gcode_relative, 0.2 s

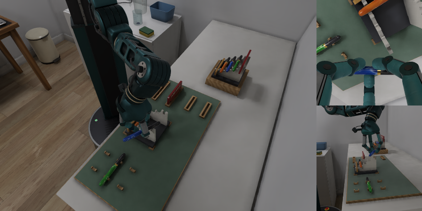R 590 61 996, 8 9 -99, 33 94 11, 16, tips 0 -16 150, 13 7 150, -16 9 152. Base. Camera 922 6 1526, -60 20 -77, 32 95 0

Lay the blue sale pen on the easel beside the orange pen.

G91 G1 X-18.4 Y5.6 Z-2.8 A-2.4 B2.0 C7.5 S1.3
